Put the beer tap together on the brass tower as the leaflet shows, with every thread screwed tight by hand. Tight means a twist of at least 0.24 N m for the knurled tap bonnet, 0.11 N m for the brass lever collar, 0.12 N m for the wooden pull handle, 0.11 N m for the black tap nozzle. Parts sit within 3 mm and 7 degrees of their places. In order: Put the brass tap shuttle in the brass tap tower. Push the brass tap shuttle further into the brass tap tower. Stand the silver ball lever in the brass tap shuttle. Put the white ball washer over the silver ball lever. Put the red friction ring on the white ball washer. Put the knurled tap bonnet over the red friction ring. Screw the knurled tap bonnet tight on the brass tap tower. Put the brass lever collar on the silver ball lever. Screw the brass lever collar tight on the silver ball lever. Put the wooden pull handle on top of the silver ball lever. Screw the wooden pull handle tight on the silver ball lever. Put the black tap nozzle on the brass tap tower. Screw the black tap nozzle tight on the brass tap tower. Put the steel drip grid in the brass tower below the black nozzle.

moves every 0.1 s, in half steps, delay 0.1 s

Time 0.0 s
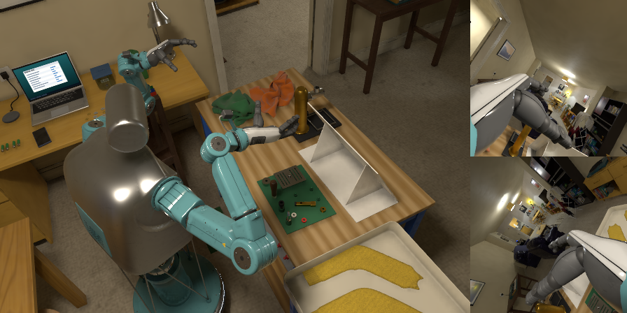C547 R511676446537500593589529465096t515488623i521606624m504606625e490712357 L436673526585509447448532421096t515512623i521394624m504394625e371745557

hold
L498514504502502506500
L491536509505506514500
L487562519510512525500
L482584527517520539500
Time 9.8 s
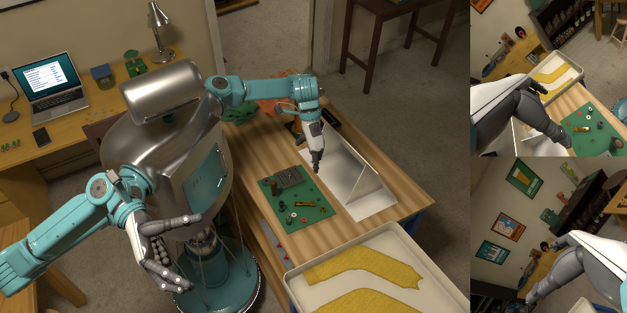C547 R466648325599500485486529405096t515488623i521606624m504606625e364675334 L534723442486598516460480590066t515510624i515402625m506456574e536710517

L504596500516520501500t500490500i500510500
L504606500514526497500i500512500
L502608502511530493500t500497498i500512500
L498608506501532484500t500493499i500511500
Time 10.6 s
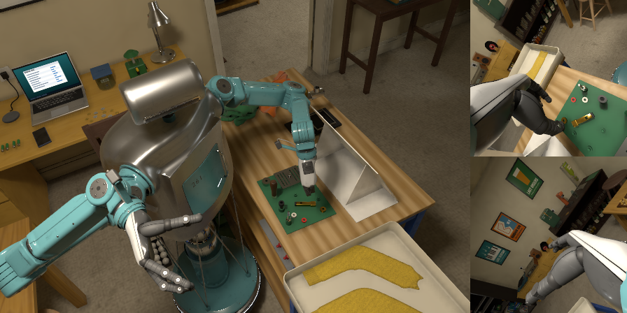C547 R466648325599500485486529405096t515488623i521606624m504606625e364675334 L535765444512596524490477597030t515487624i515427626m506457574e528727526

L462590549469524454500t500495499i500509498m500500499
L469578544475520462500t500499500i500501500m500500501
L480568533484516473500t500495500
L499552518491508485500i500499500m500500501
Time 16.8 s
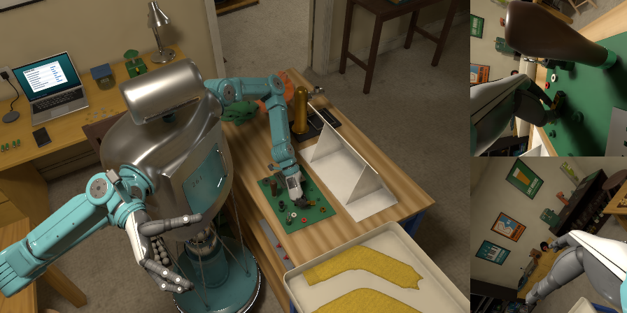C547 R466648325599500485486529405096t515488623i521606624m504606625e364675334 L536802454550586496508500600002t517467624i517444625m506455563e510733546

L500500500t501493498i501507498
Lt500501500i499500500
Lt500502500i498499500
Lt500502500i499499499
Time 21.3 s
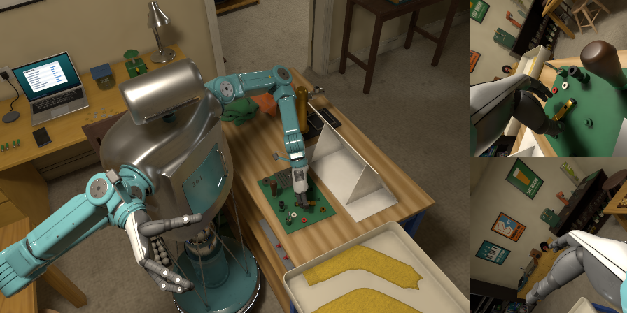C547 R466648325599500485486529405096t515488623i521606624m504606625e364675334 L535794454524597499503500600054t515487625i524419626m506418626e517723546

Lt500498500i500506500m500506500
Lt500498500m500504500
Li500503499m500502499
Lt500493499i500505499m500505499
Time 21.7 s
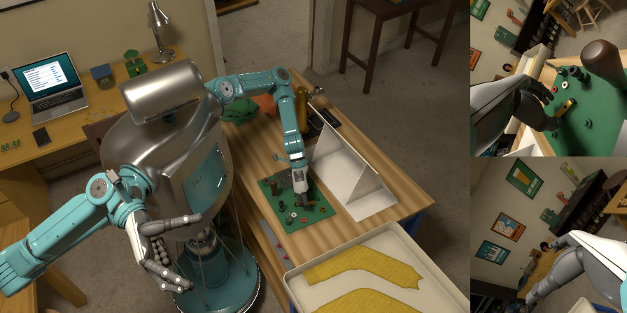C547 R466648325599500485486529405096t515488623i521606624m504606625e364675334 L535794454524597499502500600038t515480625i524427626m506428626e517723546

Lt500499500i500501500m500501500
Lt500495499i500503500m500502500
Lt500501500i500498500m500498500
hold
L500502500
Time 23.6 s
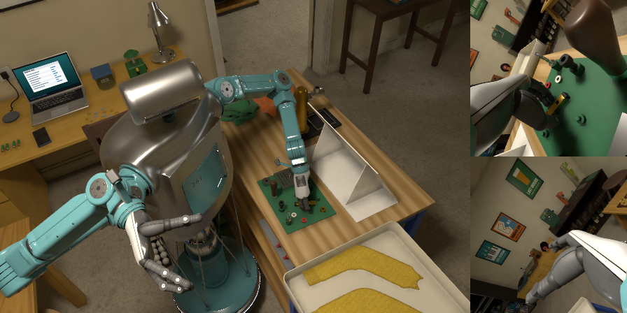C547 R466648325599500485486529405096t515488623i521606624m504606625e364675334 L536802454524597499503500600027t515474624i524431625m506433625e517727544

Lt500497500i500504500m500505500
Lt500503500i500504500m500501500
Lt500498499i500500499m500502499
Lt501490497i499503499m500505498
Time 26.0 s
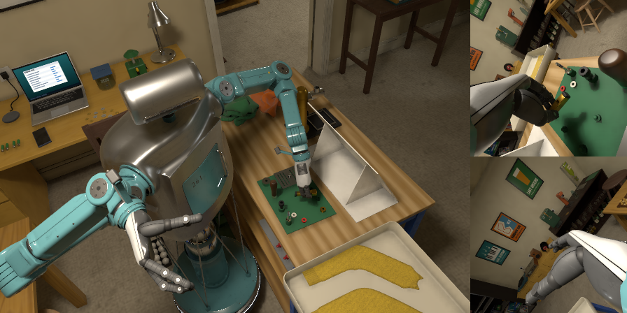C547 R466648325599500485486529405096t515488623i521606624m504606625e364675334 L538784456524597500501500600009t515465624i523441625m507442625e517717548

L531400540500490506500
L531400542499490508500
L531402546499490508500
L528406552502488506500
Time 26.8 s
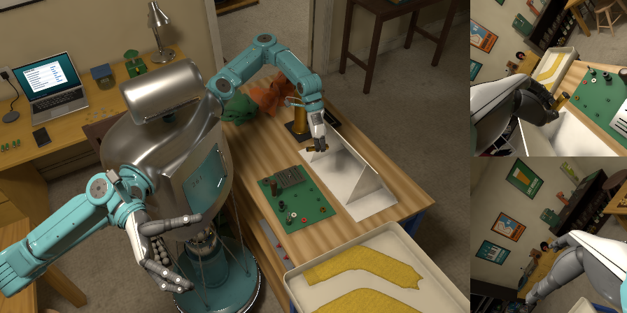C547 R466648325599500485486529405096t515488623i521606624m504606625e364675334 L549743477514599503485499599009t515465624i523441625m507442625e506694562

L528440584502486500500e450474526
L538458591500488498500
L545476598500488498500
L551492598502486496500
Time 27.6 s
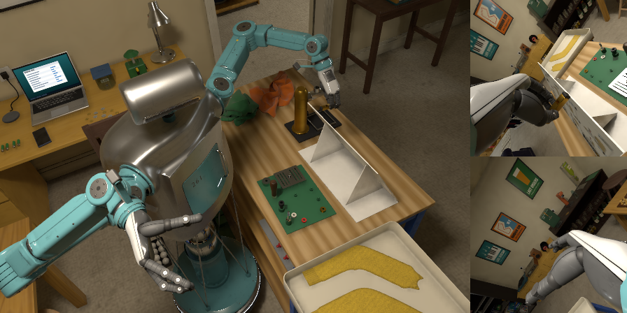C547 R466648325599500485486529405096t515488623i521606624m504606625e364675334 L566730515517598506466500594009t515465624i523441625m507442625e490685569

L558518590500490494500
L554516586502492494500
L547512578502492494500
L536506559
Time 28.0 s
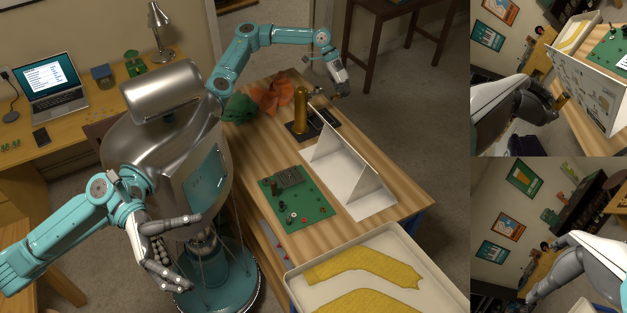C547 R466648325599500485486529405096t515488623i521606624m504606625e364675334 L578734535520598507459502591009t515465624i523441625m507442625e493687569

L523502540
L511500521
hold
hold
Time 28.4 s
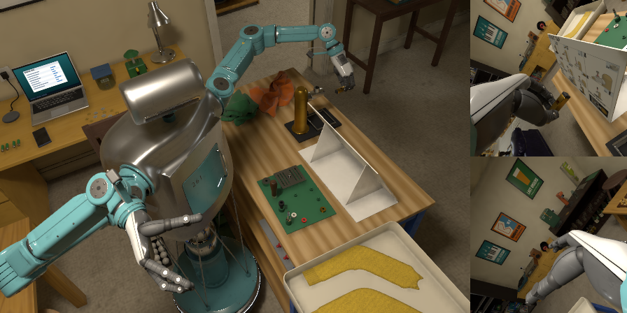C547 R466648325599500485486529405096t515488623i521606624m504606625e364675334 L584735544521597508458502591009t515465624i523441625m507442625e496689567

hold
hold
L497504518
L493510540
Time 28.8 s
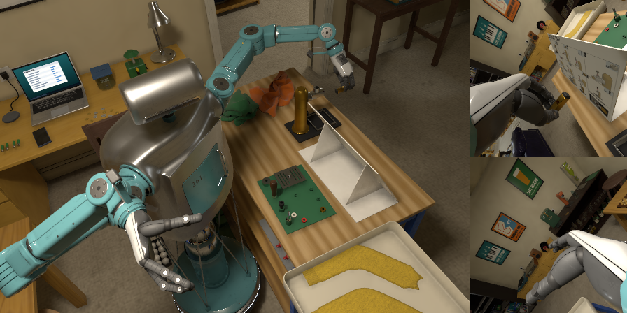C547 R466648325599500485486529405096t515488623i521606624m504606625e364675334 L584735544521597508458502591009t515465624i523441625m507442625e496689567

L491522564500502500500
L494530580500506500500
L495536590500506500500
L494540590500506500500
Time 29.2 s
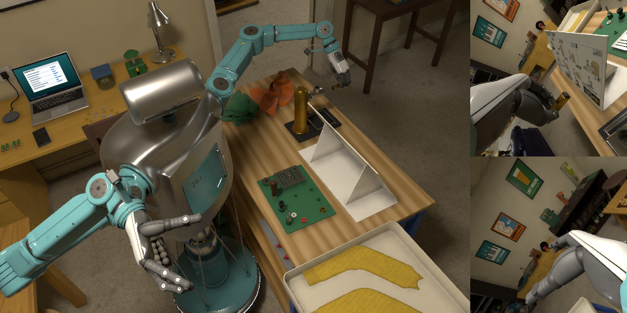C547 R466648325599500485486529405096t515488623i521606624m504606625e364675334 L582739556521597507459502591009t515465624i523441625m507442625e496690567

L492544584500506500500
L493548572
L495550548502502500500
L494550526
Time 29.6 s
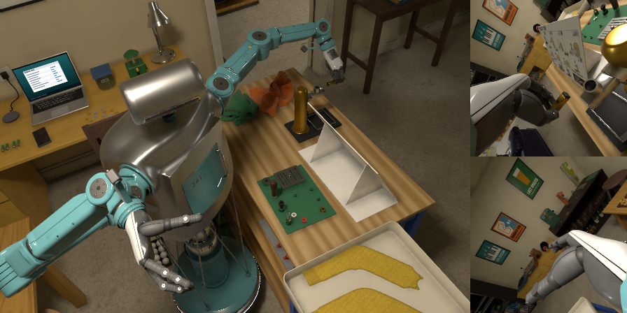C547 R466648325599500485486529405096t515488623i521606624m504606625e364675334 L581748574522597506463503593009t515465624i523441625m507442625e502694564

L495542510
L496532502
hold
L500504500
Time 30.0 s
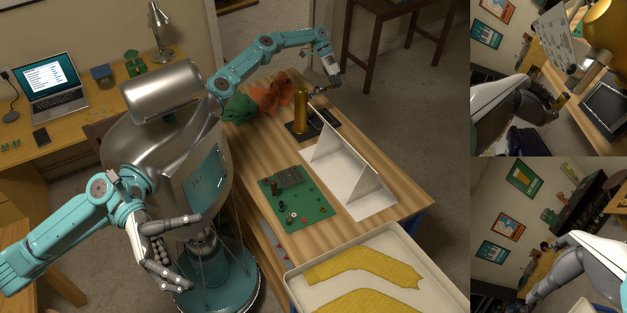C547 R466648325599500485486529405096t515488623i521606624m504606625e364675334 L580758577522597506463502593009t515465624i523441625m507442625e505697562

L500500500
hold
hold
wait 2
L496498498502498502500
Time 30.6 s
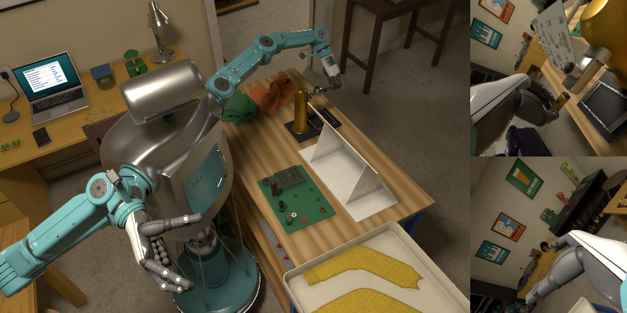C547 R466648325599500485486529405096t515488623i521606624m504606625e364675334 L580758577522597506463502593009t515465624i523441625m507442625e506697562

L492496493504498502500
L490496493502498500500
L490496495
L490498497
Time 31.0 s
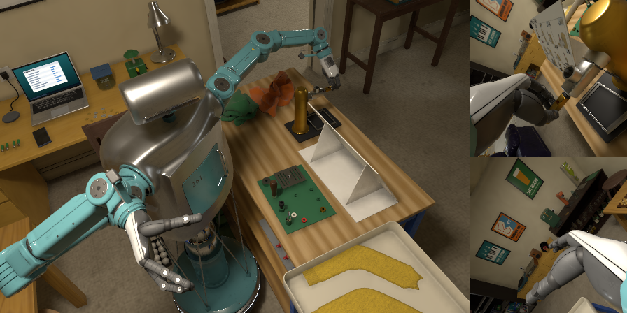C547 R466648325599500485486529405096t515488623i521606624m504606625e364675334 L579758576521597508462500592009t515465624i523441625m507442625e502695564

L488500495
L479500490
L471498486
L475498490
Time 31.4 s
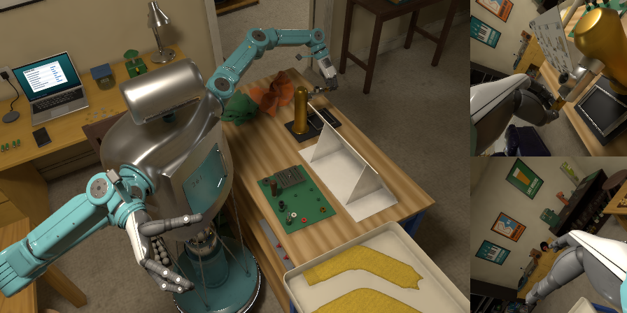C547 R466648325599500485486529405096t515488623i521606624m504606625e364675334 L575758574521597508462500592009t515465624i523441625m507442625e498693566

L486498493
L496500498
hold
hold
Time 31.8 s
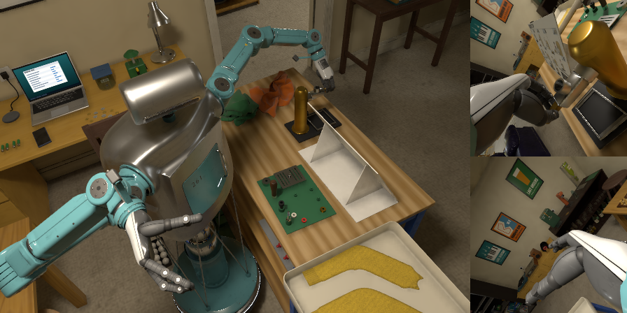C547 R466648325599500485486529405096t515488623i521606624m504606625e364675334 L573758573521597508462500592009t516465624i524441625m507442625e494690568

hold
Lt500492498i500503499m499504499
Lt499500500i500501500m500501500
L500500500500498500500t500501500i500499500m500499500
Lt500501500i500498500m500498500
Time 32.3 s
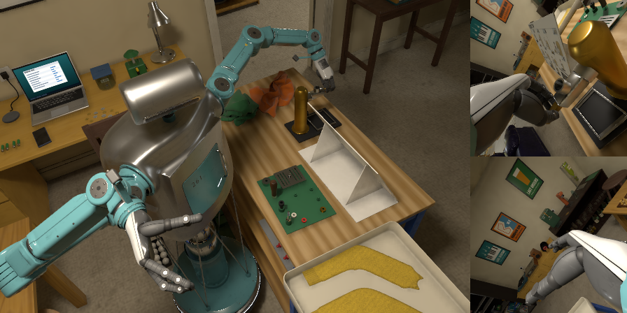C547 R466648325599500485486529405096t515488623i521606624m504606625e364675334 L573758573521597508462501592011t515467624i524441625m507441626e494690568

L504500502502496498500t500501500i500497500
L508500503504494496500t500502500i500497500m500497500
L520500507505496490500t500508499i500492500m500491499
L533500514507498482500t500508499m500491499
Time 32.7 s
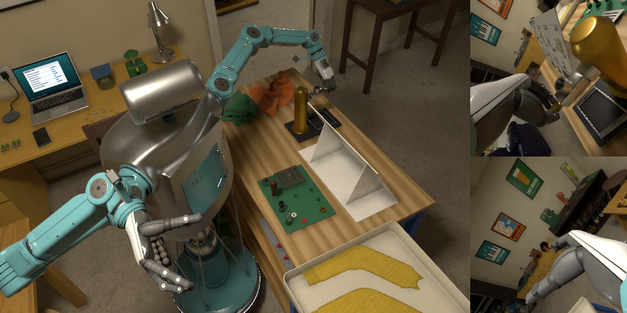C547 R466648325599500485486529405096t515488623i521606624m504606625e364675334 L574758574523597511459500591016t515469624i524437625m507438626e494690568

L541502519510500479500t500506500m499493500
L543502521510500479500m500497500
L535502521507500482500m500500501
L524500524507500488500
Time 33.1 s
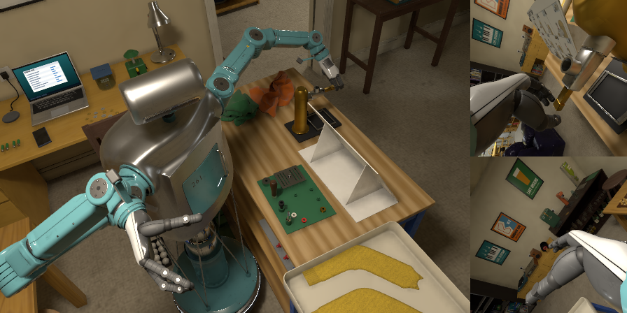C547 R466648325599500485486529405096t515488623i521606624m504606625e364675334 L583758578536592516459500591030t515476624i524431625m507430625e496692568

L508500527
L496500528
L489500515498500504500
L484500503497500508500
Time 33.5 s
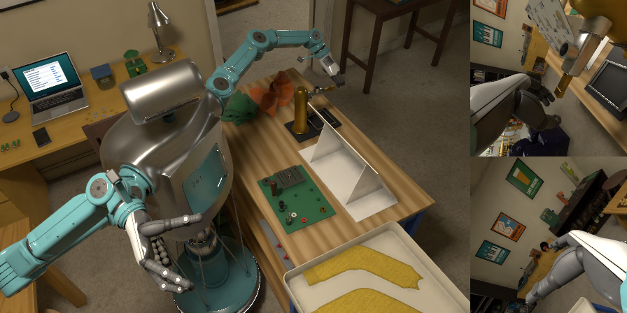C547 R466648325599500485486529405096t515488623i521606624m504606625e364675334 L584758584539590518459500591030t515476624i524431625m507431626e498694566

L480500495495500512500
L478500492493500516500
L477500490491500519500
L477500488490500521500
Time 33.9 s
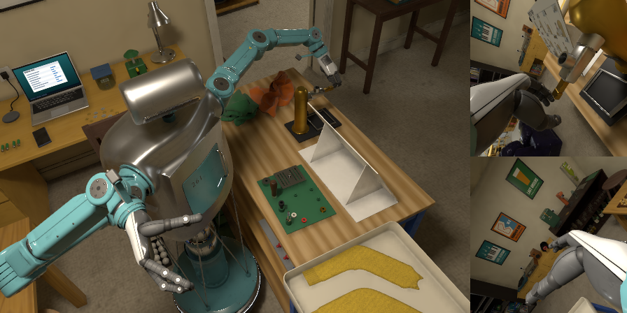C547 R466648325599500485486529405096t515488623i521606624m504606625e364675334 L580758582531594514459500591030t515476624i524431625m507431626e499694566

L479500490491500519500
L480500493493500518500
L484500493495500516500
L490500495495500510500
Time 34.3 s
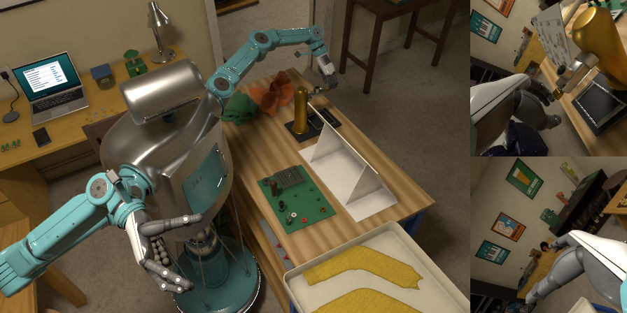C547 R466648325599500485486529405096t515488623i521606624m504606625e364675334 L575758580517598508459500591030t515476624i524431625m507431626e501695565

L496500498
L498500498500500502500
L498500498500500502500
L498500500i501499501
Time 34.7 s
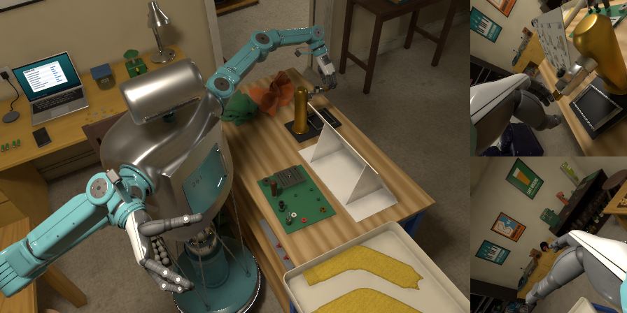C547 R466648325599500485486529405096t515488623i521606624m504606625e364675334 L574758580514599507458500591030t515476624i523431625m507431626e502695565

hold
hold
hold
L496500498
L494500498
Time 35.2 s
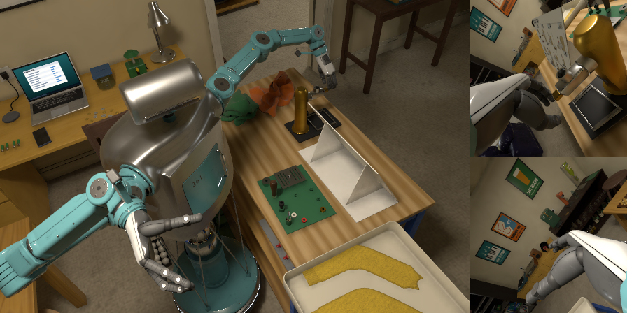C547 R466648325599500485486529405096t515488623i521606624m504606625e364675334 L574758580514599507458500591030t515476624i524431626m507431626e502695564

hold
hold
hold
L502480500i501499499
L506458500
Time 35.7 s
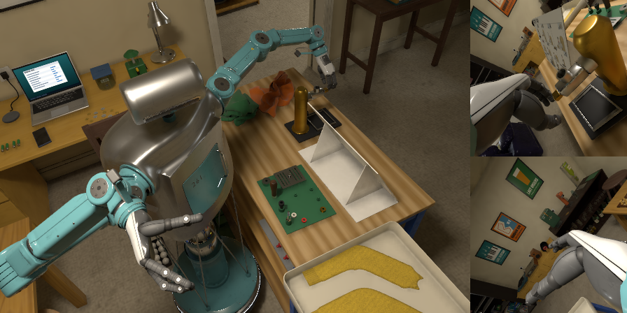C547 R466648325599500485486529405096t515488623i521606624m504606625e364675334 L574758580514599507458500591030t515476624i523431626m507431626e501695565

L507446484500502500500
L501444464500502502500e475486514
L491446437500504506500i500501500e460486521
L482450416498504506500e450478520
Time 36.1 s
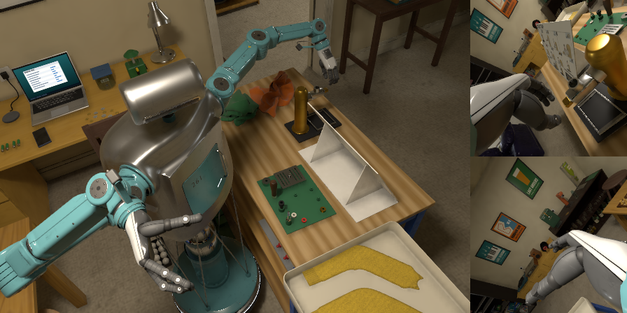C547 R466648325599500485486529405096t515488623i521606624m504606625e364675334 L574748576513599506459499591031t515476624i524430625m507431626e499693566

L479454404497504508500e459476515
L475460400497504510500
L477458398495504510500
L475462400495504510500
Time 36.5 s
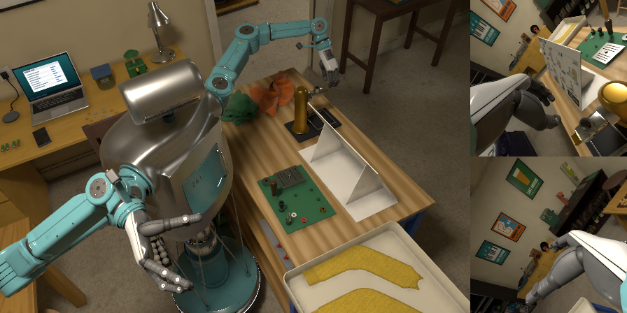C547 R466648325599500485486529405096t515488623i521606624m504606625e364675334 L570738557508600506462498592030t515476624i524431625m507431626e491688569

L475464400497504510500
L473470398497506510500
L473478396495506510500
L473486396495506508500
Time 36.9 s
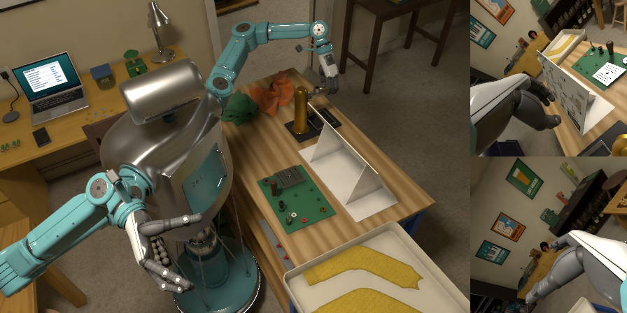C547 R466648325599500485486529405096t515488623i521606624m504606625e364675334 L564731535501600504465496594030t515476624i524431625m507431626e489686570

L471496396495504508500
L470504394497504508500
L469514396498506506500
L469522398496506504500
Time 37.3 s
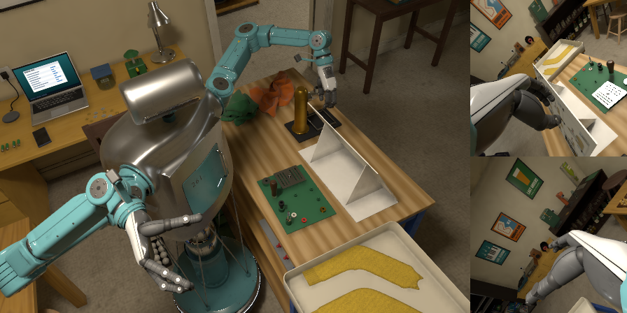C547 R466648325599500485486529405096t515488623i521606624m504606625e364675334 L558729513495600503468496595030t515476624i524431625m507431626e493687568

L469530400496506504500
L469536402498506502500
L469542404498506502500
L469546404498506500500
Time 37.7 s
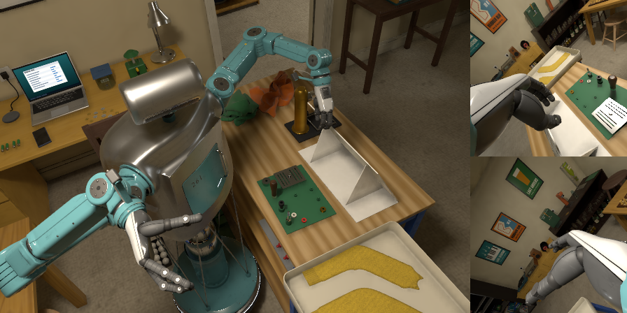C547 R466648325599500485486529405096t515488623i521606624m504606625e364675334 L551735491493600502472497596030t515476624i524431625m507431626e501691565

L469546404
L467546405498504498500
L467546407496506496500
L465548407496506496500
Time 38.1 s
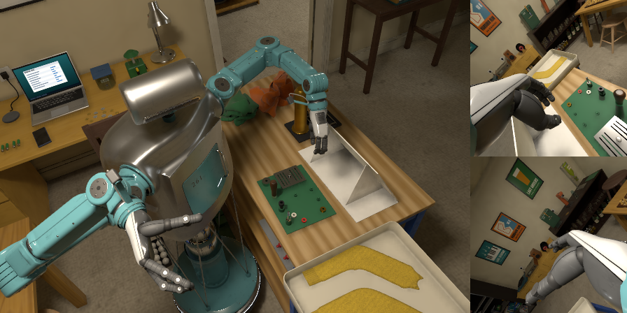C547 R466648325599500485486529405096t515488623i521606624m504606625e364675334 L545745471493600501476497597030t515476624i524431625m507431626e512698558

L462548409498504496500e550542441
L458550411500504496500e547546439
L452552416500504494500e539552439
L445558424498504496500e531552438
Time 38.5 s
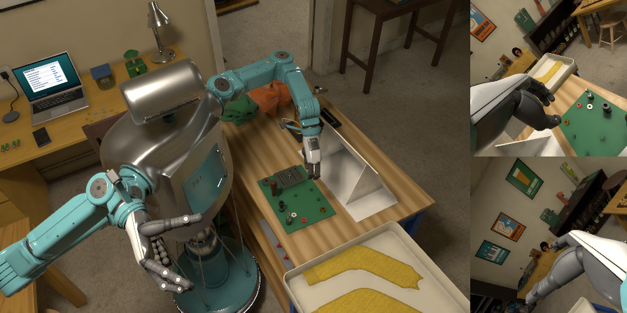C547 R466648325599500485486529405096t515488623i521606624m504606625e364675334 L537756451496600501479499598030t515476624i524431625m507431626e522708546

L436562437498504496500e520554445
L433566453498504496500
L442566468
L459562479500502498500
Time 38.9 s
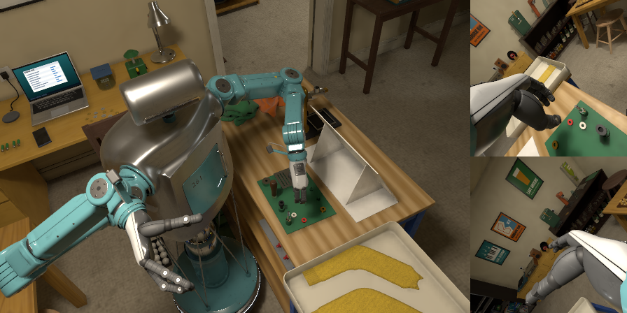C547 R466648325599500485486529405096t515488623i521606624m504606625e364675334 L524769437499600500482500598030t515476624i524431625m507431626e527720534

L479552490
L494540498
L500522500
hold
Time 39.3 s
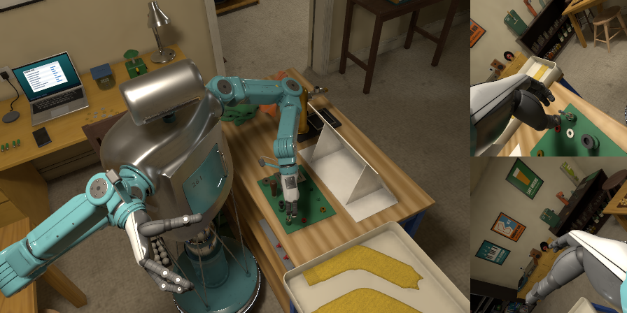C547 R466648325599500485486529405096t515488623i521606624m504606625e364675334 L519780435500600500483500599030t515476624i524431625m507431626e526727530

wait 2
Lt500501500i499498501m500501499
Lt500508502i498489503m499508494
Lt500521502i496478502m498522477
Lt500531499i493471499m499523462
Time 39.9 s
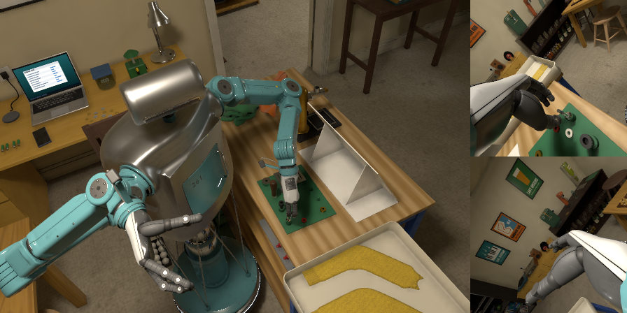C547 R466648325599500485486529405096t515488623i521606624m504606625e364675334 L519781435500600500483500599032t515478625i524428626m507433624e525728530

Lt500526498i493476497m499515461
Lt500518497i498484497m501505472
Li497493498
Lm501501494
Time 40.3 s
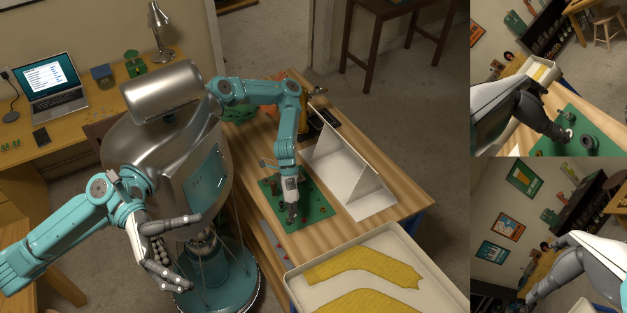C547 R466648325599500485486529405096t515488623i521606624m504606625e364675334 L519781435500600500483500599067t515509624i517397625m505456581e525728530

hold
L500502500t500495501i499505501
L500506500t500489501i500509501
L500508500t500485501i500512501
